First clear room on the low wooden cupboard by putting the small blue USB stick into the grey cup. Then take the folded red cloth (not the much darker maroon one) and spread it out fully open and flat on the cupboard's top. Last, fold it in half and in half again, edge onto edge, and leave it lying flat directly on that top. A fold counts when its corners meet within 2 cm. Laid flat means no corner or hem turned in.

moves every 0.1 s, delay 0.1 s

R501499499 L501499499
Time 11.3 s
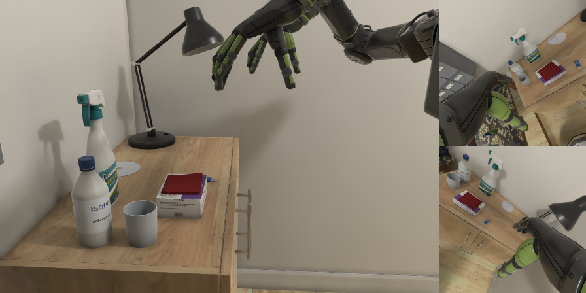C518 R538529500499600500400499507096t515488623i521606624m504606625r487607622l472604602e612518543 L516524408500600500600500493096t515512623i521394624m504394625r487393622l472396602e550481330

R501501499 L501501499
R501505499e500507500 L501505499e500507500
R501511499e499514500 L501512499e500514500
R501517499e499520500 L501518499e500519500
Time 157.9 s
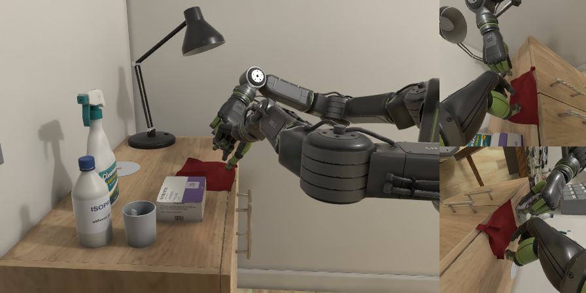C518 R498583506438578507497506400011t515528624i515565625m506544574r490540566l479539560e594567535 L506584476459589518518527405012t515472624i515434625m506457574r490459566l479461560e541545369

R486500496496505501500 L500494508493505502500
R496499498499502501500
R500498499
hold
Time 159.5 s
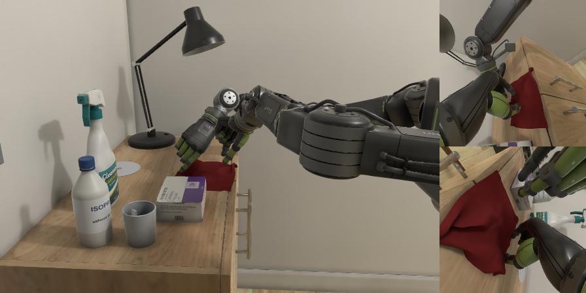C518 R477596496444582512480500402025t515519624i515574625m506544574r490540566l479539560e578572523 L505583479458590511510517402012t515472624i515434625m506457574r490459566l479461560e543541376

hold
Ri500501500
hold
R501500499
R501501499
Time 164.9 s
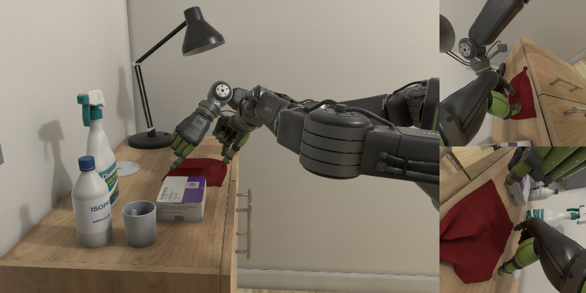C518 R473592499444582511481501402066t515492624i515601625m506544574r490540566l478539559e574569520 L505582479458590511510517402012t515472624i515434625m506457574r490459566l479461560e543541376

R502498504t500512500i500488500
R503498505t500511500i500489500
R503499505t500513500i500488500
R503499505t500513500i500488500
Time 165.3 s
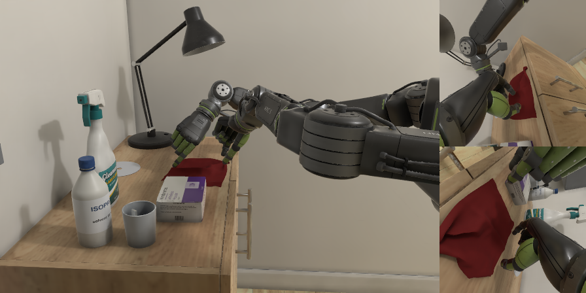C518 R474592501444582511481501402042t515508625i515585626m506544574r490540566l478539559e574568521 L505582479458590511510517402012t515472624i515434625m506457574r490459566l479461560e543541376

R503499505t500511500i500488500
R502499505t500509500i500495500
R502499505499500501500t500501500i500495500
R503499505t500502500
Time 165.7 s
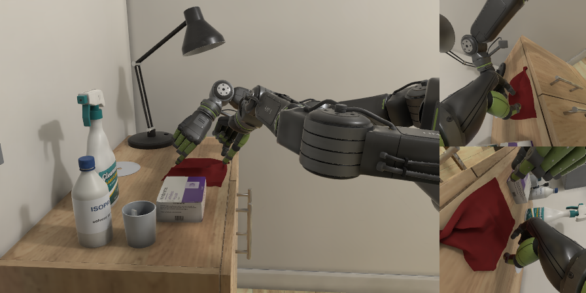C518 R474592504444582511481500402022t515521625i515573626m506544574r490540566l478539559e575568521 L505582479458590511510517402012t515472624i515434625m506457574r490459566l479461560e543541376

R503501505t500502499i500495499
R502502503t500501500i500499500
R502504501t500504499i500496499
R502504500t500500501i500501500
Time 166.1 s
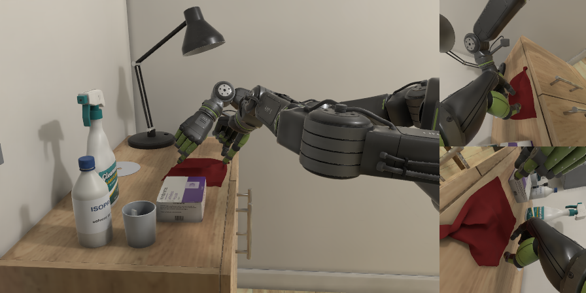C518 R475593506443582511481499402019t515522624i515569625m507544574r490540566l478539559e576569522 L505582479458590511510517402012t515472624i515434625m506457574r490459566l479461560e543541376

R502504500t500501500
R501504500
R501505500
R502505499
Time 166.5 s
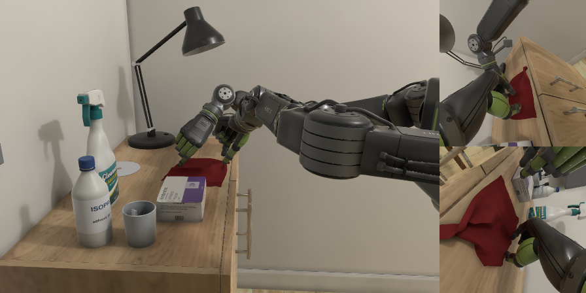C518 R475596506443582511481499402018t515524624i515570625m507544574r490540566l478539559e577570522 L505582479458590511510517402012t515472624i515434625m506457574r490459566l479461560e543541376

R502504499
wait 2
Rt500498500i499502500
R501499499
R501500499
R501501499
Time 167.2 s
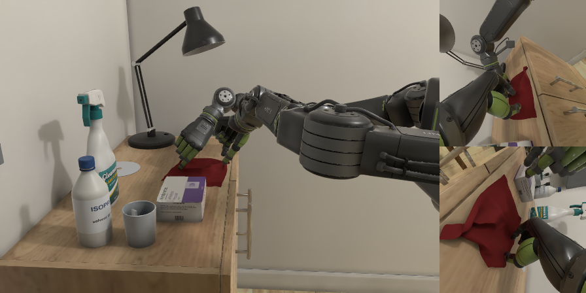C518 R476598506443582511481499402020t515522624i515571625m507544574r490540566l478539559e577571522 L505582479458590511510517402012t515472624i515434625m506457574r490459566l479461560e543541376

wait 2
R500501500t501498500i500501500
hold
Rt502497501
Ri501501501
R501502499
R501502499i500501501
Ri500502500
Rt502498500
hold
Rt502505500i500496500
Rt501505500
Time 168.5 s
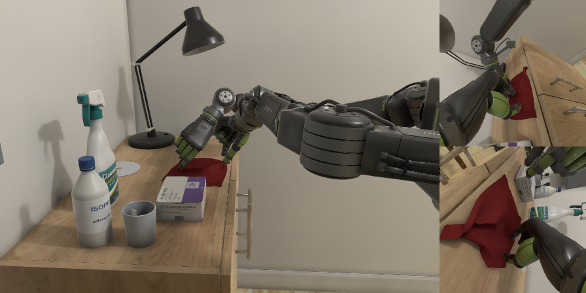C518 R475598506443582511481499402022t514521624i515572625m507544574r490540566l478539559e577571522 L505582479458590511510517402012t515472624i515434625m506457574r490459566l479461560e543541376

Ri500495500
Rt501506500i500494500
R501501499t501505500i500494500
Rt501505500i501493500
